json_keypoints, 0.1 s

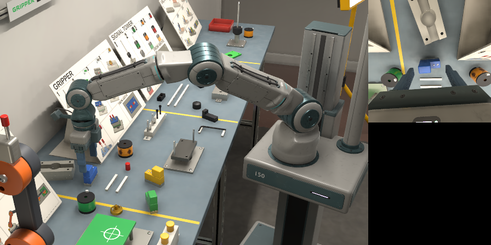R 505 -489 76, 0 -1 -100, -94 -34 0, 76. Base. Camera 1366 377 899, -74 -45 -50, -52 85 0
{"arm": {"points": [505.2, -488.2, 196.5, 550.2, -472.5, 76.3, 460.1, -505.2, 76.6]}, "base": [0.0, 0.0, 0.000]}

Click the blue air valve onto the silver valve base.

{"arm": {"points": [504.8, -487.2, 162.3, 549.8, -471.6, 42.2, 459.8, -504.4, 42.4]}, "base": [0.2, 0.0, -0.001]}
